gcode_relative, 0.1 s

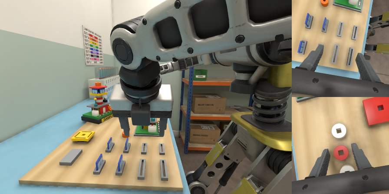R 425 -241 39, -2 50 -87, 100 3 0, 48. L 379 230 123, 1 -50 -87, -100 -3 0, 72. Base. Camera 349 543 274, 8 -97 -22, -100 -8 0

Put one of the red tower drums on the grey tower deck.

T1 G91 G1 X-0.4 Y-0.4 Z-1.4
